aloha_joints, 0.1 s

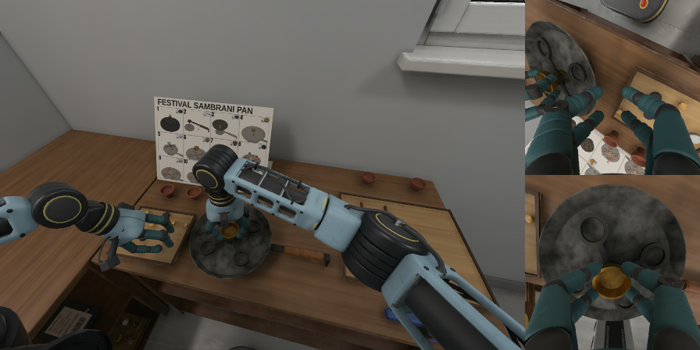R joints 68 -17 -76 67 62 -100 150, 393 162 95, 0 0 -100, 32 -95 0, 23, tips 19 -20 130, 19 19 130, -19 23 131, -19 -24 131. L joints 66 113 -85 139 100 -48 -50, 324 314 106, 26 -38 -89, -31 84 -45, 23, tips 19 19 131, 19 -20 131, -19 -19 131, -19 20 131. Torso joints 639. Base. Head 12 45. Camera 132 20 581, 69 15 -71, 21 -98 0
[1.152, 1.980, -1.487, 2.420, 1.744, -0.843, -0.874, 0.20, 0.019, 0.019, 0.131, 0.019, -0.020, 0.131, -0.019, -0.019, 0.131, -0.019, 0.020, 0.131, 1.188, -0.294, -1.321, 1.171, 1.087, -1.741, 2.625, 0.21, 0.019, -0.020, 0.130, 0.019, 0.019, 0.130, -0.019, 0.023, 0.131, -0.019, -0.024, 0.131, 0.639, 0.000, 0.000, 0.000, 0.210, 0.784]

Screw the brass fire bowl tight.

[1.151, 1.980, -1.487, 2.420, 1.744, -0.842, -0.874, 0.21, 0.019, 0.019, 0.131, 0.019, -0.020, 0.131, -0.019, -0.020, 0.131, -0.019, 0.020, 0.131, 1.186, -0.295, -1.317, 1.169, 1.083, -1.744, 2.657, 0.07, 0.018, 0.002, 0.121, 0.021, -0.017, 0.110, -0.017, -0.019, 0.105, -0.017, 0.018, 0.106, 0.639, 0.000, 0.000, 0.000, 0.210, 0.784]
